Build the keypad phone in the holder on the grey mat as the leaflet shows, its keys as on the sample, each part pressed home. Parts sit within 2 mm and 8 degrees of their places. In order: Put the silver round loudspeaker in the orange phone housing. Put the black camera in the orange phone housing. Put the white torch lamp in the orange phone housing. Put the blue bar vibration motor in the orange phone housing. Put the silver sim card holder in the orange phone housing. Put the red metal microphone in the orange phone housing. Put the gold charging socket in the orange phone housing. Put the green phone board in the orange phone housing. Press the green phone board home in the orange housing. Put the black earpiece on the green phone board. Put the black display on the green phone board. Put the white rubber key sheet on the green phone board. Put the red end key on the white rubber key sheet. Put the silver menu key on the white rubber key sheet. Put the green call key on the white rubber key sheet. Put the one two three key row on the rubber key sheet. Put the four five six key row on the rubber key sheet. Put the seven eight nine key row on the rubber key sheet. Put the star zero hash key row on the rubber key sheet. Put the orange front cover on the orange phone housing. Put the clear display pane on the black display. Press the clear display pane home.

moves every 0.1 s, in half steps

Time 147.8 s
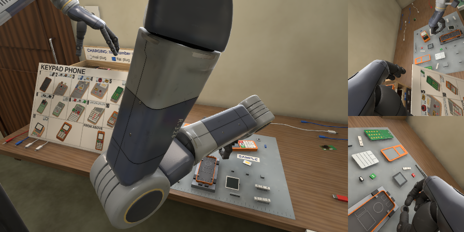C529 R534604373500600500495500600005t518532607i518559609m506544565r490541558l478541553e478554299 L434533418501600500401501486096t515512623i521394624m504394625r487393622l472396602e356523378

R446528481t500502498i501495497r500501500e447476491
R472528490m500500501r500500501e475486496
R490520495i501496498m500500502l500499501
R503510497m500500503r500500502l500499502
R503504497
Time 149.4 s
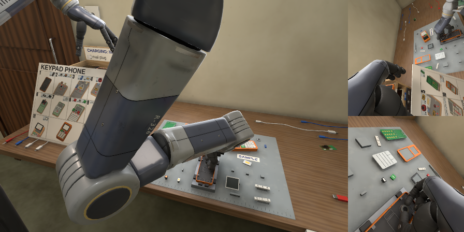C529 R526612371500600500495500600005t518532607i518559609m506544568r490542560l478540554e471551298 L434533418501600500401501486096t515512623i521394624m504394625r487393622l472396602e356523378

Rt500497500i500503500
Rt500497500i499506500m500500501r500500501l500500501
Rt500499499i499504499m500499504r500499503l500500502
Rm500499505r500499504
Ri500500499r500498503
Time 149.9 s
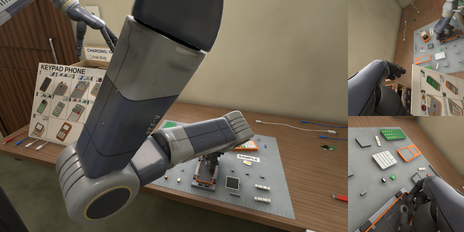C529 R526612371500600500495500600010t518529606i517565608m506543572r490541563l478540556e471551298 L434533418501600500401501486096t515512623i521394624m504394625r487393622l472396602e356523378

R500494497m500500503r500499503l500500502
R500484497r500500502
R501474492497500500500t499492500i499508500
R501466480492500499500t497485503i497517504r500500501l501500501
R501470465492500499500t497484511i497523516
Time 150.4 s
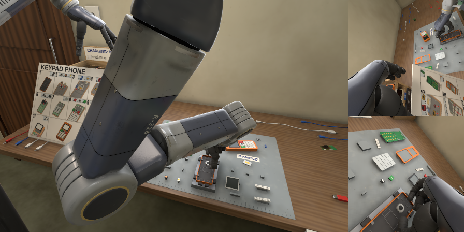C529 R526606368501600496495504600025t516519608i516576611m506543574r490540566l478540558e470550297 L434533418501600500401501486096t515512623i521394624m504394625r487393622l472396602e356523378

R500482446496500501500t498480517i498525517
R501494443t500480514i500515511l500499501e471484504
R503500458t503484508i501506503
R504502475t501491502i501503500
Rt499496500
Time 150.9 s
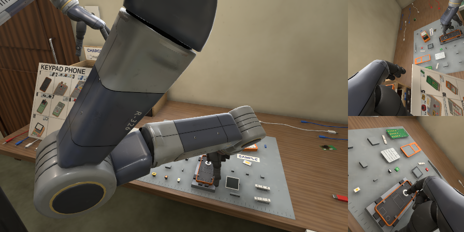C529 R527604357500600495495505600060t517496625i515597626m506543574r490540566l478539559e465547297 L434533418501600500401501486096t515512623i521394624m504394625r487393622l472396602e356523378

Rl501500500
hold
hold
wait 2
R503500497
hold
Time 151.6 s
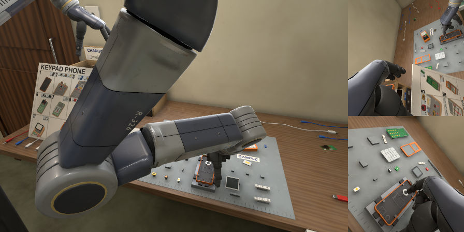C529 R527605357500600495495505600061t515494624i515598625m506543574r490540566l479539559e465547297 L434533418501600500401501486096t515512623i521394624m504394625r487393622l472396602e356523378

hold
hold
R499506499
R497512500
R499512499
R499508499
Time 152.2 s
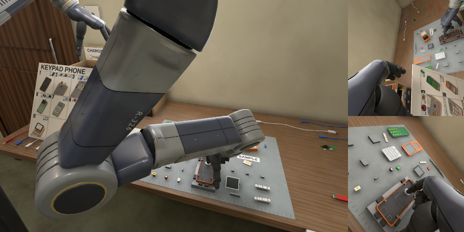C529 R527607357500600495495505600061t515494624i515598625m506543574r490540566l479539559e465547297 L434533418501600500401501486096t515512623i521394624m504394625r487393622l472396602e356523378

hold
R501498499
R501484499
R500472497
R500478497
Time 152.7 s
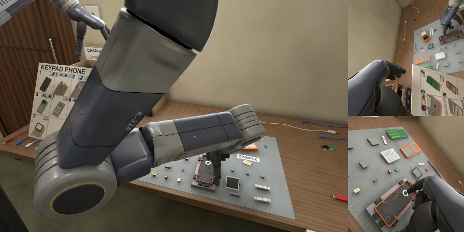C529 R527603358500600495495505600061t515494624i515599625m506543574r490540566l479539559e465547297 L434533418501600500401501486096t515512623i521394624m504394625r487393622l472396602e356523378

hold
hold
R500500497
R497500497500498500500t500505500i500495500
R486496499501482501500t501510499i500488495
R470492500501464501500t500512494i500488493
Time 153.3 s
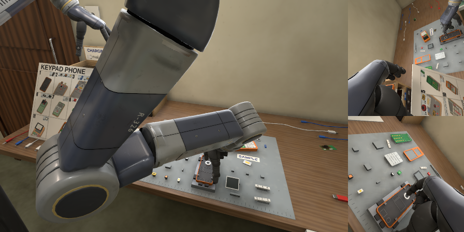C529 R524602358500600495485505599050t515502624i515589623m506543574r490540566l479539559e465547296 L434533418501600500401501486096t515512623i521394624m504394625r487393622l472396602e356523378

R453492499501452501500t500512488i500487484e513506488
R441496499503446503500t501512484i501489486
R435498499503442503500t501511487i501490490
R433500500503440503500t501513493i501490497
R435506502503440503500i501489499
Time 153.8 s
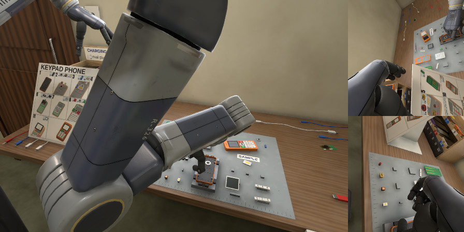C529 R507602358501600498437502577022t516521607i517572608m506543574r490540566l479539559e470549291 L434533418501600500401501486096t515512623i521394624m504394625r487393622l472396602e356523378

R435514502503442503500t501511499i501488500e528512489
R438520502501442501500i501495500e530512492
R442526501501444501500i501495500e537514494
R456528499501450501500t500505500e540516500
R475528498501458501500t500497499i501495498r500500499
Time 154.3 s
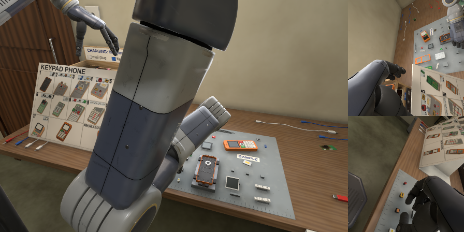C529 R492608359501600499406501535006t517531606i518562608m506543574r490540566l479539559e479553288 L434533418501600500401501486096t515512623i521394624m504394625r487393622l472396602e356523378

R490524498501476501500t500498500i500499500r500501500
R500518497t500499499i500498499
R503508497501500501500t501507498i501494498m500500498r500501498l500500498
R501502499t500503500i499501500m500500501r500499500l500500501
Rt500504499i500497499m500500499r500500499l500500499
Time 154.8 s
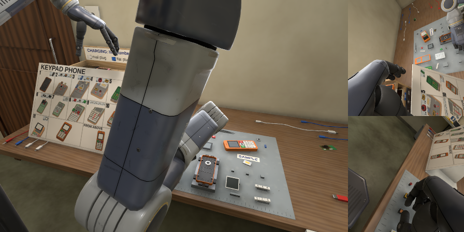C529 R491612359500600500404500529003t518533605i519558606m506543573r490540565l479539559e482554289 L434533418501600500401501486096t515512623i521394624m504394625r487393622l472396602e356523378

Rt500500502i499504502m500500501r500500501l500500501
Rt500500501
R503508497t500499501r500500501
R503518497
R503516497i500501500
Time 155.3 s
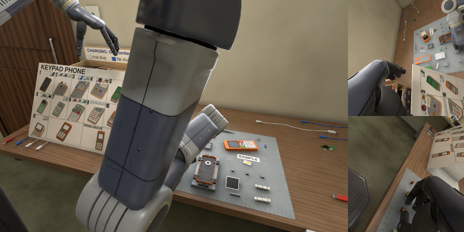C529 R491614359500600499404500529004t518533606i518561608m506543574r490540566l478539559e482554289 L434533418501600500401501486096t515512623i521394624m504394625r487393622l472396602e356523378

R501510499
hold
hold
hold
R501500499
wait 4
R500500497
hold
hold
Rt500504500i500496500
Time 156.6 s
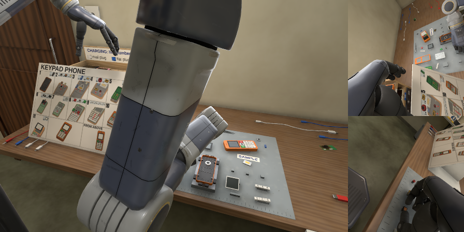C529 R491615359500600500404500529005t517533606i518561608m506543574r490540566l478539559e483554289 L434533418501600500401501486096t515512623i521394624m504394625r487393622l472396602e356523378

Rt500505500i500495500
R501500499
Ri501495500
Rt500499500i500497500
Rt500498499i500498499r500500499
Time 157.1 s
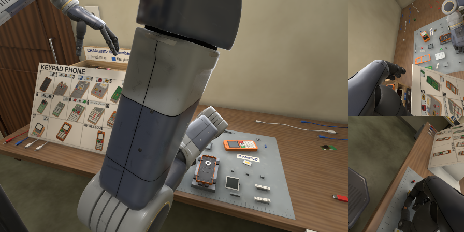C529 R491615359500600500404500529000t518537607i519557609m506543574r490540566l478539559e483554289 L434533418501600500401501486096t515512623i521394624m504394625r487393622l472396602e356523378

Rt500501498i500497497m500500497r500500497l500500497
Rl501500497
Rt501504499i501496499m500500497r500500497
Rm500500497r500500497l501501498
Rm500500497l500500498
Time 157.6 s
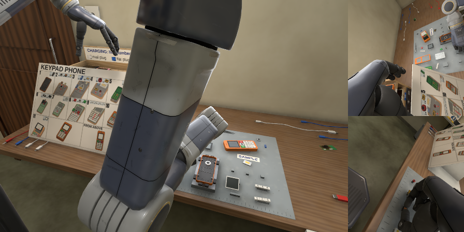C529 R492615359500600500404500529000t518536606i519555608m507543570r490540562l479540556e483554289 L434533418501600500401501486096t515512623i521394624m504394625r487393622l472396602e356523378

Ri500496498m500500497r500500497l500500498
R500492497m500500497r500500497l500500498
R501482499
R508470501500502500500
R521460508t500504498m500501498r500501499l500501499
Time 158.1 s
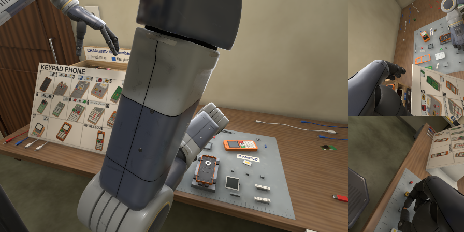C529 R492611359500600500405500530000t518535607i519555608m507543566r490540559l479540553e483554289 L434533418501600500401501486096t515512623i521394624m504394625r487393622l472396602e356523378

R545458524500502500500
R569462535500502500500
R580476542500502500500r499501499
R584490543500502500500
R587500544500504500500
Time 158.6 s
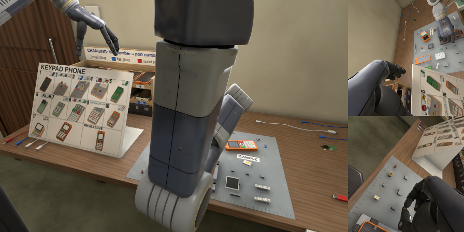C529 R510604370500600499405500532000t518535607i519555608m507544565r490541558l478541553e500559299 L434533418501600500401501486096t515512623i521394624m504394625r487393622l472396602e356523378

R585510542
R566520532501502501500
R541526520
R519524507501502499500
R504516499
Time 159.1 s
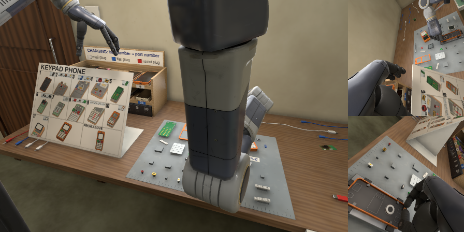C529 R525609377500600500406500534000t517535607i519555608m507544565r490542558l478541553e515559306 L434533418501600500401501486096t515512623i521394624m504394625r487393622l472396602e356523378

R497508497
hold
hold
hold
R501506499
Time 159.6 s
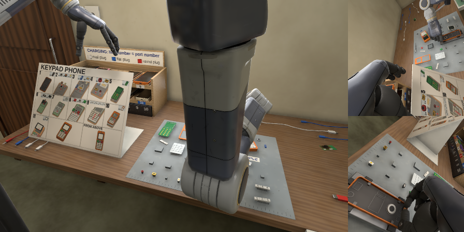C529 R525610377500600500406500534000t517535607i519555608m507544565r490542558l478541553e514559306 L434533418501600500401501486096t515512623i521394624m504394625r487393622l472396602e356523378

R500510500500502500500
hold
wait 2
R500500497t500502499i500498499
Rt500499500i500499500
Rt500498500i500502500
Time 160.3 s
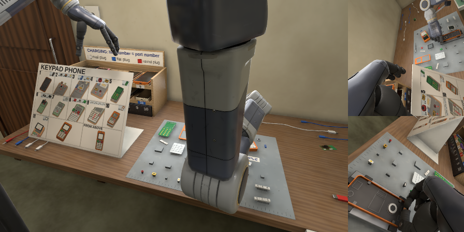C529 R525611378500600500406500535000t517535607i519555608m507544565r490542558l478541553e514559306 L434533418501600500401501486096t515512623i521394624m504394625r487393622l472396602e356523378

Rt500497501i500503500
Rt500498500
Rt500500499
R499494499t500501499i499502500
R499482499t500501500
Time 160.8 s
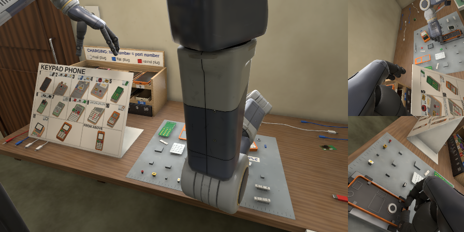C529 R525611378500600500406500535002t517534606i518558608m507544565r490542558l478541553e514559306 L434533418501600500401501486096t515512623i521394624m504394625r487393622l472396602e356523378

R504472496500500497500t500493502i498511500m500499503r500500502l500500502
R517466493498500491500t499486501i498518500m500499506r500500504l501498503
R534472484496500493500t497480506i497524508m500499507r500499503l501498503
R551484476t498483512i498525517m500500506r500500502l501499503
R551494476t499476516i499524516r500500502l500499503
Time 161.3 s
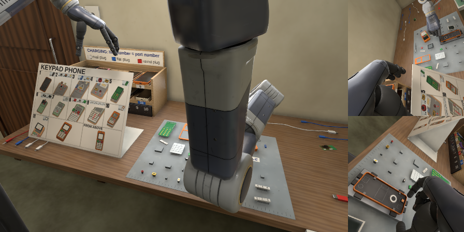C529 R534604374504600498406505535038t515513616i515589622m507543572r490541561l479539556e516558307 L434533418501600500401501486096t515512623i521394624m504394625r487393622l472396602e356523378

R538498482t501480511m500500502r500500502l500500502
R522500489r500500502l500500502
Rt499495501r500500502
Rt499498501m500500501r500500502l500500502
Rt499499500r500500502
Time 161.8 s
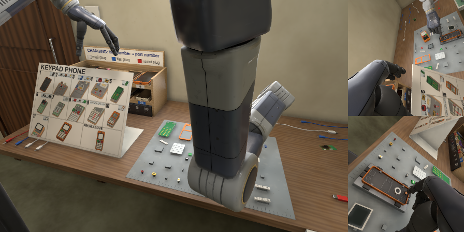C529 R537604372504600498406504535062t515495625i515599626m507543574r490541565l478539559e517558307 L434533418501600500401501486096t515512623i521394624m504394625r487393622l472396602e356523378

hold
R500502500r500499501l501500500
R501506501
R501510501
R500510500501500499500
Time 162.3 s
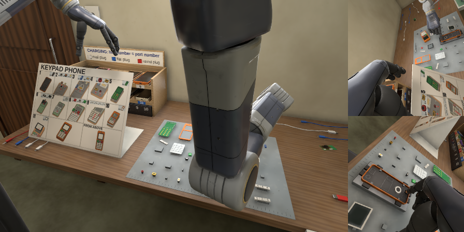C529 R538606373504600498406505535061t515495624i515599626m507543574r490540566l479539560e518558307 L434533418501600500401501486096t515512623i521394624m504394625r487393622l472396602e356523378

R500508497
R499504496
R497502497
R497502497i500500499
R497498497i500499499
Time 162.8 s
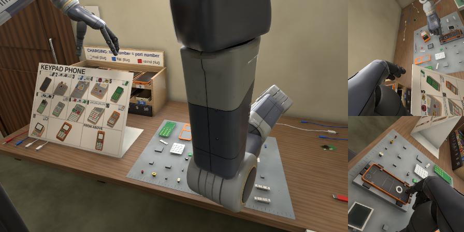C529 R537607373504600498406505535061t515495624i515598626m507543574r490540566l479539560e517558307 L434533418501600500401501486096t515512623i521394624m504394625r487393622l472396602e356523378

R499492499i500500499
R500484497i500502498e510498496
R500476497
R502480496
R500490497
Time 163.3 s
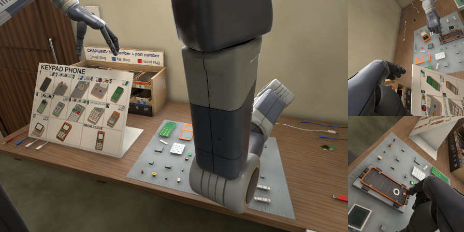C529 R537603372505600498406505535059t515495624i515595627m507543574r490540566l479539560e518558306 L434533418501600500401501486096t515512623i521394624m504394625r487393622l472396602e356523378

hold
hold
hold
R482494489500498500500t500508500i500499499
R460490479500498503500t500512496i500496499
R435494469500498503500t500512492
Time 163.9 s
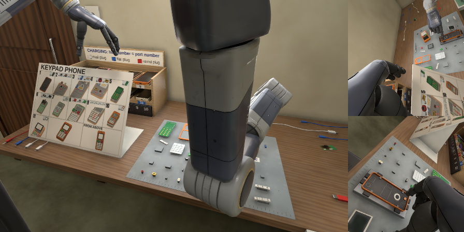C529 R533602370504600498406504534051t515502624i515592627m507543574r490540566l479539560e514559305 L434533418501600500401501486096t515512623i521394624m504394625r487393622l472396602e356523378

R420500461501496501500t500512486
R413506459501496501500t501510486i500495491
R413510459501496504500t501512489i500492486
R415516461t502512495i501490483
R422522463500498503500t501513498i501491488
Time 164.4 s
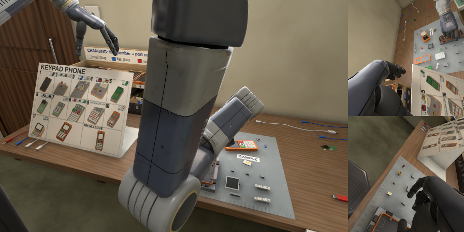C529 R510604360502600500405502531027t516520607i515581613m507543574r490540566l479539560e490557296 L434533418501600500401501486096t515512623i521394624m504394625r487393622l472396602e356523378

R444530470500496503500t501512500i501490495
R466534479t500509500i501490499
R484528490t501502500i502488500
R496518496i501489500
R501510499501500501500t501502500i501495500
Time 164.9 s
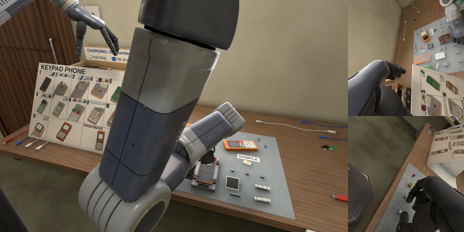C529 R501611356500600499404501529008t518531607i518564608m507543574r490540566l479539560e482554292 L434533418501600500401501486096t515512623i521394624m504394625r487393622l472396602e356523378

Rt500499500
Rt500500498i501495498m500500499r500500499l500500499
Rt500499500i500498500m499500500r500501500l500501500
Rt500502499i500496499l500501500
Rt500502501i500501501r500500501l500500501
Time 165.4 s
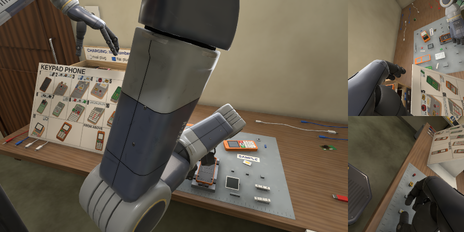C529 R501612356500600500404500529005t518532606i518560608m506543574r490541566l479540559e482554292 L434533418501600500401501486096t515512623i521394624m504394625r487393622l472396602e356523378

R501508499t500504499i501497499m500501500r500500499l500499500
R504516499500502500500t500501500i500501500r500499500
R504516499
R501510499r500500501
hold
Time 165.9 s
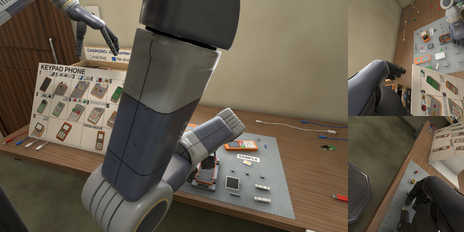C529 R501615356500600500405500530003t518534606i518560607m506544574r490540566l478539559e482555293 L434533418501600500401501486096t515512623i521394624m504394625r487393622l472396602e356523378

hold
hold
R500502500
hold
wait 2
Rt499505500i500496500
